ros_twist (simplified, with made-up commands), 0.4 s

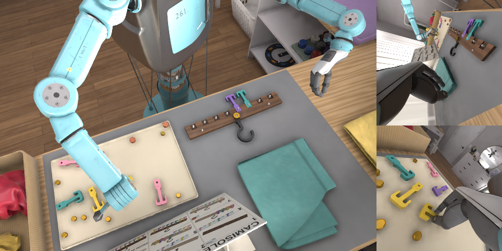R 280 -563 31, 0 0 -100, -95 30 0, 0, tips 14 36 124, 17 55 126, 7 43 67. L 634 97 147, 44 -25 -86, 34 94 -10, 10, tips 15 -34 124, 21 -59 125, 4 -59 125. Base. Camera 651 -587 880, -34 35 -87, 77 63 -5

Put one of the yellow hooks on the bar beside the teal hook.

right_twist: {linear: {x: 0.005, y: 0.019, z: 0.028}, angular: {x: 0.01, y: 0.03, z: -0.02}}
right_gripper: {position: 0.000}
right_thumb: {thumb_x: 0.002, thumb_y: -0.001, thumb_z: 0.000}
right_index: {index_x: 0.000, index_y: 0.000, index_z: 0.000}
right_middle: {middle_x: 0.000, middle_y: 0.000, middle_z: -0.008}
left_twist: {linear: {x: 0.000, y: 0.000, z: 0.000}, angular: {x: 0.00, y: 0.00, z: 0.00}}
left_gripper: {position: 0.010}
left_thumb: {thumb_x: 0.000, thumb_y: 0.000, thumb_z: 0.000}
left_index: {index_x: 0.000, index_y: 0.000, index_z: 0.000}
left_middle: {middle_x: 0.000, middle_y: 0.000, middle_z: 0.000}
cmd_vel: {linear: {x: 0.000, y: 0.000}, angular: {z: 0.000}}
